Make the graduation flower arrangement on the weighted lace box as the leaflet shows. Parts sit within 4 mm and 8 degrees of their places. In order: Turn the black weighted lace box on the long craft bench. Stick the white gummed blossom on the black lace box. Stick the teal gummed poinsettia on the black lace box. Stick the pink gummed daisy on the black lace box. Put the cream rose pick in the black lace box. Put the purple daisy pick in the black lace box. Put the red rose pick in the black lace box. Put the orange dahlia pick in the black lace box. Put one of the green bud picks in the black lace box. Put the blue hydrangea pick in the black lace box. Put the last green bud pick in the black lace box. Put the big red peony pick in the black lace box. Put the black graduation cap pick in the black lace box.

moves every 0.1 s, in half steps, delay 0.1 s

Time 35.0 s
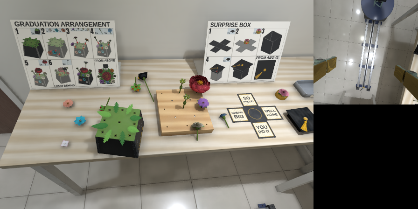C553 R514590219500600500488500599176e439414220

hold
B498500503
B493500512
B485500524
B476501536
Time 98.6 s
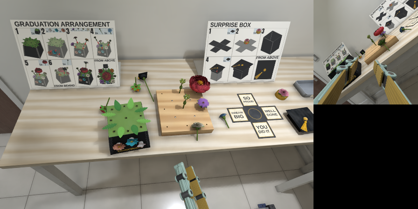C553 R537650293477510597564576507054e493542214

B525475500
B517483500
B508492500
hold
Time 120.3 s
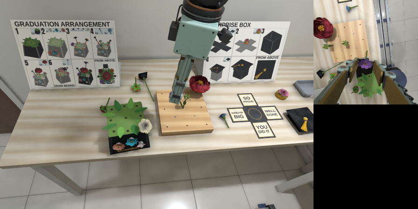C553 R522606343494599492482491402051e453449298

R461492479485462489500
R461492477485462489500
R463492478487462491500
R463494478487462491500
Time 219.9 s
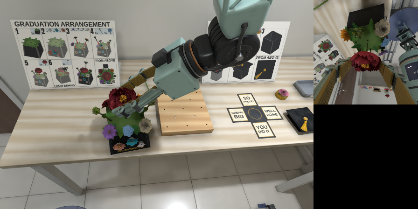C553 R482609336429570506489498401092e500443301

R502510500
R504518500
R502522500
R500518500
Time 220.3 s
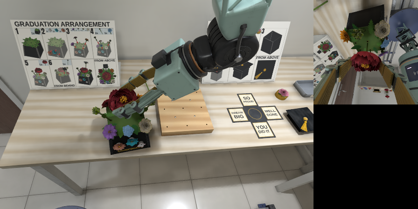C553 R482611336429571506489498401092e501445302

R500524500
R500530498
R502532500
R502530500
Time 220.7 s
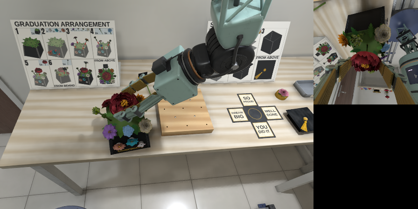C553 R482616336429570506489498401092e504448303

R500520500
hold
hold
hold
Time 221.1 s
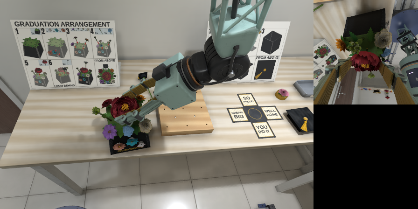C553 R482620336429570507489498401092e506452305

hold
R502500500500500500514
R502500500500500500513
R500500500
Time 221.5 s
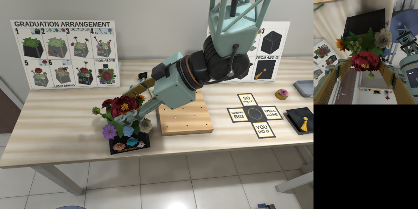C553 R482620336429571506489498401092e506451305

hold
R508492499
R524476498
R534460498498502498496
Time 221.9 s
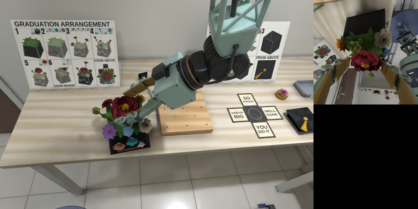C553 R483620336429571506489498401105e506451304

R536452504495504492500
R529454518487508485490
R522456531481512479500
R515464545478514474489
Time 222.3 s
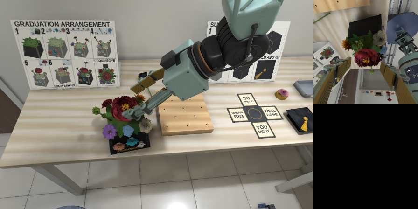C553 R490611337434575506485495401092e501443300

R511470553478516470500
R508480561480518469488
R506490569482520469500
R505502576482522471486
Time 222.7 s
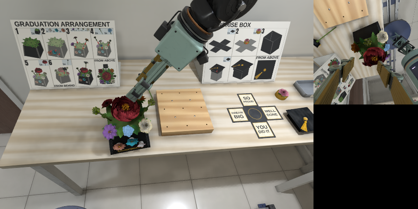C553 R493605347449586500472483406072e486433304

R507510585484524471500
R506520589488524471485
R506530591492526471500
R506544595494530474485
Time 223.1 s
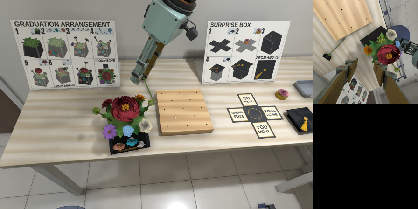C553 R494606364467594495453479414049e475432314

R504552596496532474500
R502562596498534476490
R498570594500534476500
R498580588501534478500
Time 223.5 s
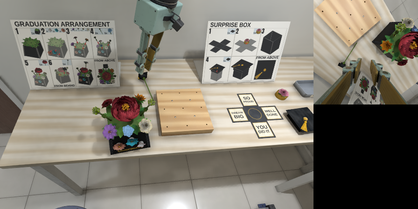C553 R495616383482598495432484428028e469439328

R501588584503536480500
R503590570505536482500
R504590558505534484500
R501576540507530486500
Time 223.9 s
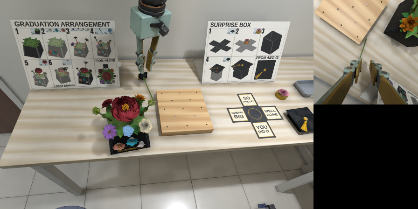C553 R496633400493600496415492448028e466453343

R500558526507522490500
R499534512506514494500
R500514504
hold
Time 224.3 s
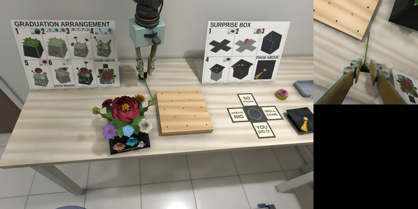C553 R496645407499600499407498463027e465462351

hold
hold
R502524498
R504544496
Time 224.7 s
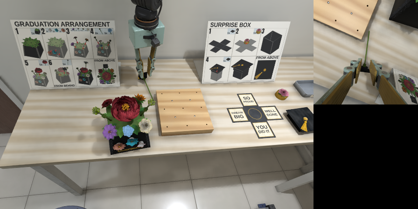C553 R496646407499600500407499463028e465461351

R504558496
R502550498500500498500
R498544498
R498538498
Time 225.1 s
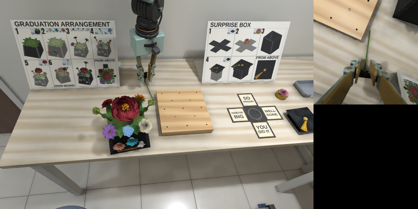C553 R497655406499600500407499463028e468469354

R500522498
R500508500
hold
R500500500500500500472
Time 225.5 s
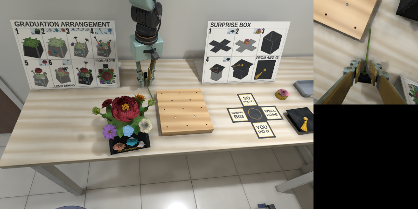C553 R496661406500600500407500463028e469472356

R500500500
hold
hold
hold
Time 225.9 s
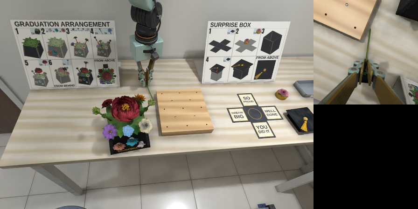C553 R496661406500600500407500463004e469472356

hold
R500498500
R500484500
R502470500
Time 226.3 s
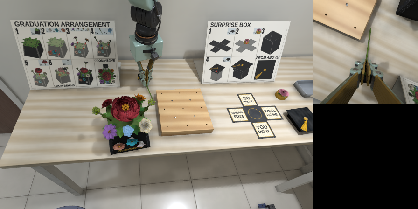C553 R496660406500600500407500463003e469472356

R502458498
R502458498
R500462500
R500472500
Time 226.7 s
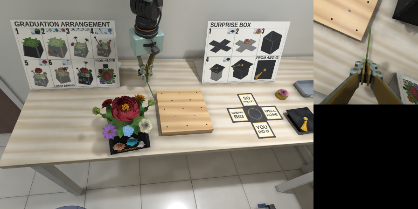C553 R497652406500600500407500463003e467466353

R500488500
R500496500
hold
hold
R502496502500508500500
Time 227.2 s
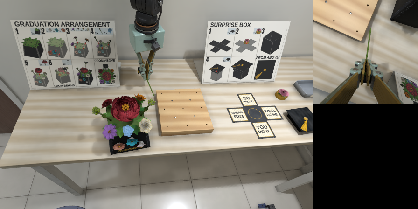C553 R496650406500600500407500463003e466464352

R504494504500518500500
R506490506500528500500
R506488506500534500500
R508486507502536500500
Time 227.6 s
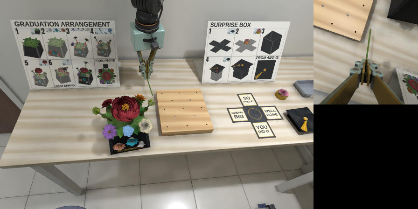C553 R497648406500600500403500474003e466463352

R509488509502538500500
R511490509502538500500
R511490509500538500500
R511490511500538500500
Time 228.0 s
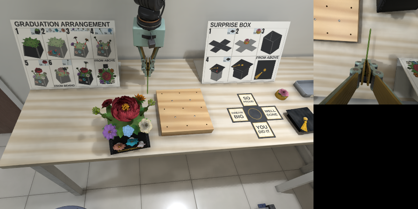C553 R499646408500600501400500501003e467462351

R513492511500540500500
R513496511500540500500
R513498509502538498500
R513498513502538498500
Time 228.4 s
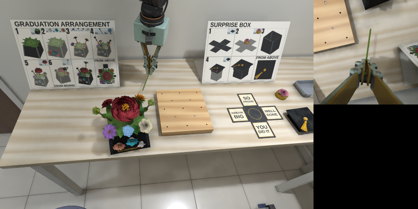C553 R501644410500600500404499529003e468463350

R513498513502538498500
R515498515502538500500
R517500515502538500500
R517502515502538500500
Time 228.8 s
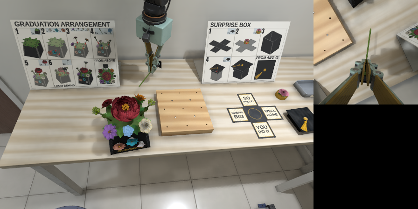C553 R504644413501600501416500554003e468464351

R515506513502538500500
R513506511502540500500
R513506513502540500500
R515506515502538500500
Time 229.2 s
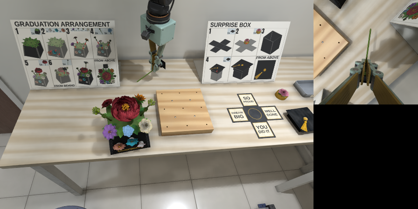C553 R508645415500600502434499576003e470466351

R515508515500538500500
R515510513500538500500
R513510513502538500500
R513512513502538500500
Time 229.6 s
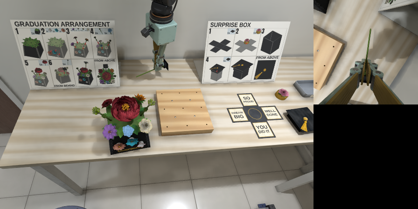C553 R511646418500600502458499591003e472470353

R515512513502538500500
R515514513500538500500
R513514511500540500500
R511514511500540500500
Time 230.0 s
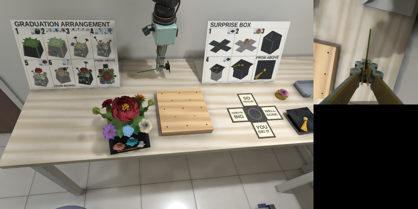C553 R514649421500600502485498599003e474474354

R509516509502538500500
R511516509502538500500
R511516509500538500500
R508516507500536500500
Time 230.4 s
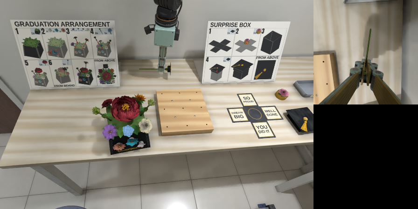C553 R516652423500600502513498599003e475478356

R506518506500534500500
R504520504500526500500
R504524502500516500500
R502528500
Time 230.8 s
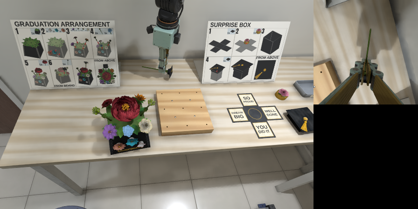C553 R517655424500600501536499593003e476482357

R502526500
R502518500
R502506500500502500500
R500498500
